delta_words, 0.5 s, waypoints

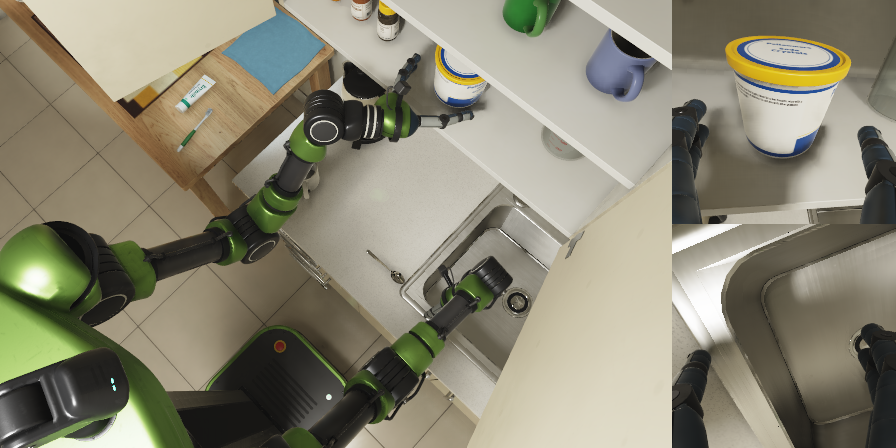R 218 1456 220, 2 100 9, 86 -6 51, 126, tips 0 -75 146, 12 74 147, -12 74 147. L 138 919 538, 75 25 61, 63 0 -77, 126, tips 0 75 145, 12 -74 147, -12 -74 146. Camera 1489, -6 96 29, 100 6 0

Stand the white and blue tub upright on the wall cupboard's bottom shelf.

R right 0 tipaway 0 L left 70 near 58 tipaway 0t500500500i500500500m500500500
